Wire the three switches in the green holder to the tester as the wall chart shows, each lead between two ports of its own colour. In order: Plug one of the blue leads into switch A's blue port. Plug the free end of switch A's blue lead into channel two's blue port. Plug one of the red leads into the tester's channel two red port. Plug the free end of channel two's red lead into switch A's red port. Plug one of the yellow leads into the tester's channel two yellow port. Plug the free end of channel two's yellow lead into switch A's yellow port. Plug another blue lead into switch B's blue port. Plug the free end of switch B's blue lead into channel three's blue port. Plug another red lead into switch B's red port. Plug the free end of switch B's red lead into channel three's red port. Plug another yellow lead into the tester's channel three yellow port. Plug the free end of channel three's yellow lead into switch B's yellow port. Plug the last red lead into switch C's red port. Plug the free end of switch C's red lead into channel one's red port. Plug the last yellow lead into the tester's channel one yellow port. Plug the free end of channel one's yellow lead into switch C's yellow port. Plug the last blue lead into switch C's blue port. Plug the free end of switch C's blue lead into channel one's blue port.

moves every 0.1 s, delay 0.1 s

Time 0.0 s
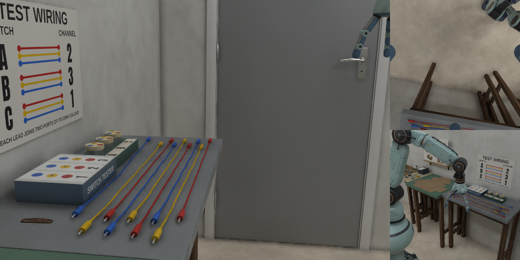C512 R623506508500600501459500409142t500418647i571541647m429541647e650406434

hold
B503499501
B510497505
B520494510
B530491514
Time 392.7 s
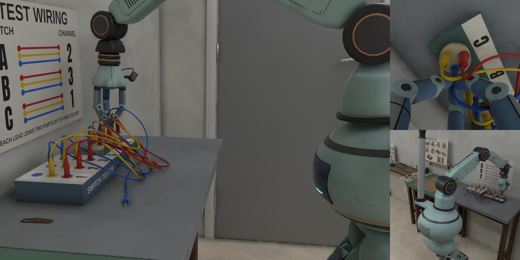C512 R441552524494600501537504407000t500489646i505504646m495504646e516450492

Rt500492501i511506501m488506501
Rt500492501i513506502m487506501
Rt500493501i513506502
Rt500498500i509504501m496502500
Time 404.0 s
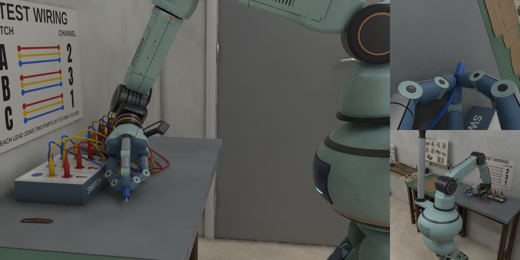C512 R467569440510553416418457463001t500493646i511506646m494503647e507463481

Rm511493492
hold
R500498500t500509495i488492493m512493492
R500488500503501500500
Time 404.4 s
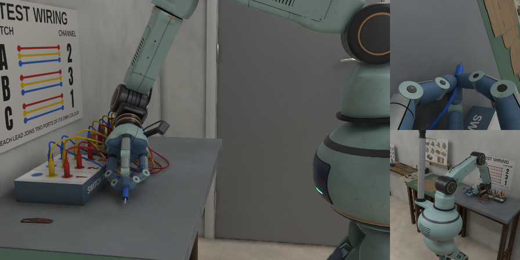C512 R467569440510553416417457463000t500494646i510506646m495503646e507462481

R500475500507502500500i487492492
R497463499511503500500
R494453498516504500500
R490444498522505500500
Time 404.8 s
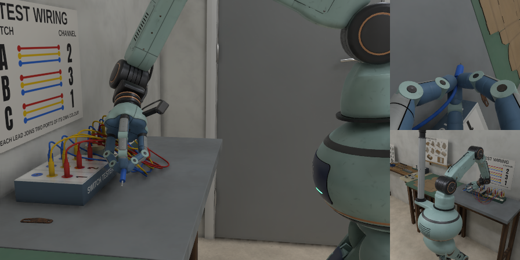C512 R466557440506563423416462462000t500494646i510506646m495503646e512451478

R484438499527506501500
R474444499529507501500
R462454499530508501500
R450470499529508501500
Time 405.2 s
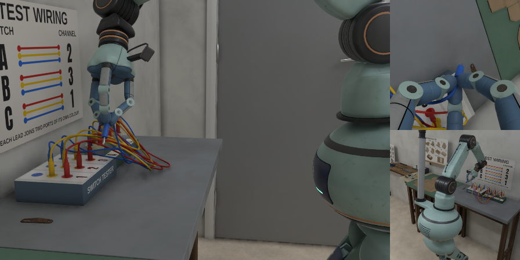C512 R458533441499588453412477458000t500494646i510506646m495503646e527428468

R441485499528507501500
R437503500525506501500t500507496i490494494m510494493
R438518501521506501500t500504498i494496497m506497496
R455533500514504501500
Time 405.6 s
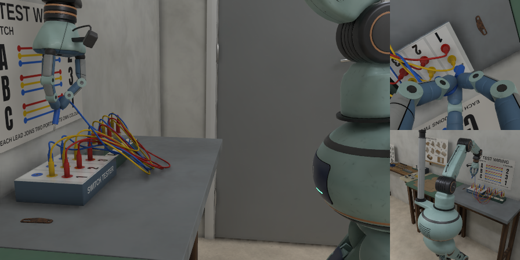C512 R436528442496599486409491460000t500494646i510506646m495503646e520436458

R476542500508502501500
R492536500504501501500
R499525501
R501513501
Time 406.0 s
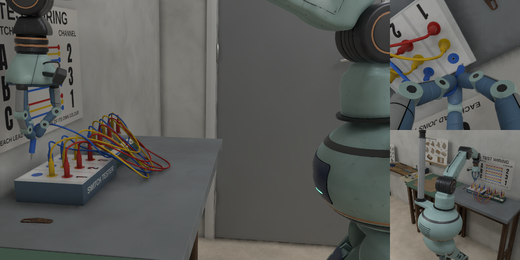C512 R423542442495600500407496463000t500493646i510506646m494503646e509454453

hold
hold
R500501500
R500502501
R503506506
